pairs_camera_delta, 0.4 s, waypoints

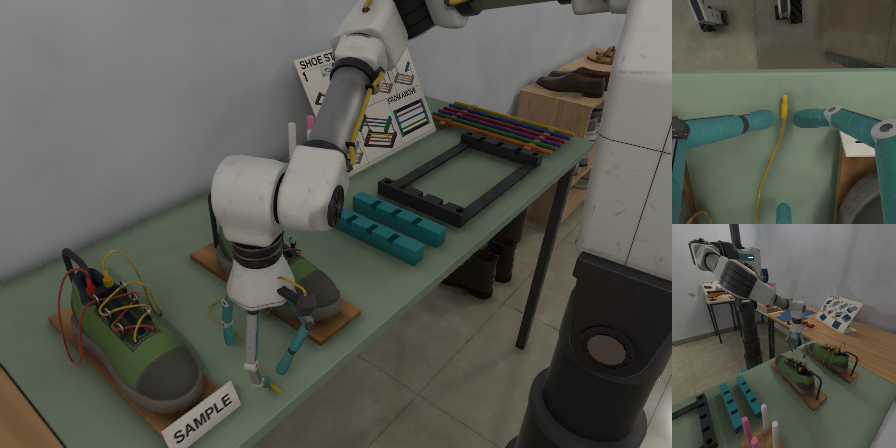R -95 208 761, 0 84 54, -95 16 -26, 67, tips 0 -15 199, 13 8 200, -78 44 199. Camera 1419, 1 -84 -54

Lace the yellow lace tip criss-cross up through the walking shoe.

position x=-1 y=+9 z=+9 rotation rx=-0.1 ry=+1.2 rz=+1.0 grip=+5 thumb thumb_x=+0 thumb_y=-1 thumb_z=+0 index index_x=+0 index_y=+0 index_z=+0 middle middle_x=-7 middle_y=+5 middle_z=-1
